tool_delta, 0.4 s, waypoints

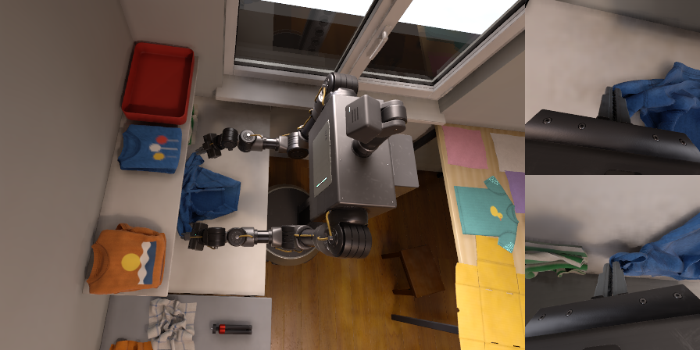R -114 1378 595, -69 73 -5, 28 20 -94, 4. L -150 1378 187, -68 73 10, 14 0 99, 3. Base. Camera 1434, 13 93 33, 99 -14 0

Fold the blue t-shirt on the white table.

R493495450504485500496 L500495442501515500497 B500500500
